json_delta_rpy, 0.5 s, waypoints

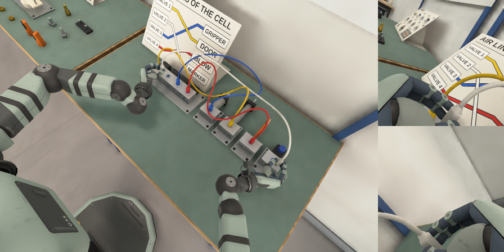R 664 -355 109, 99 9 -13, 8 -99 -7, 11, tips 12 26 104, 21 48 106, 4 51 104, -8 37 46. L 662 204 112, 98 -11 -18, -10 -99 3, 11, tips 12 -27 104, 20 -50 105, 5 -50 105, -9 -36 47. Base. Camera 292 -237 738, 37 26 -89, 68 -73 7

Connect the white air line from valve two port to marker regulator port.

{"right": {"position": {"x": 22.7, "y": 8.8, "z": -21.2}, "rotation": {"roll": 1.2, "pitch": -4.8, "yaw": -4.2}, "grip": 0.01, "thumb": {"thumb_x": 2.6, "thumb_y": 16.1, "thumb_z": -5.2}, "index": {"index_x": -1.8, "index_y": -7.7, "index_z": -2.7}, "middle": {"middle_x": -0.1, "middle_y": -5.5, "middle_z": -2.1}, "ring": {"ring_x": 0.0, "ring_y": 0.0, "ring_z": -0.1}}, "left": {"position": {"x": 25.2, "y": -5.4, "z": -23.6}, "rotation": {"roll": -1.0, "pitch": -4.1, "yaw": 1.7}, "grip": 0.00, "thumb": {"thumb_x": 4.0, "thumb_y": -21.1, "thumb_z": -8.1}, "index": {"index_x": -1.7, "index_y": 10.2, "index_z": -3.9}, "middle": {"middle_x": -0.2, "middle_y": 9.0, "middle_z": -4.1}, "ring": {"ring_x": 0.0, "ring_y": -0.1, "ring_z": 0.0}}, "base": {"forward": -0.4, "left": 0.2, "turn_left": 0.0}}
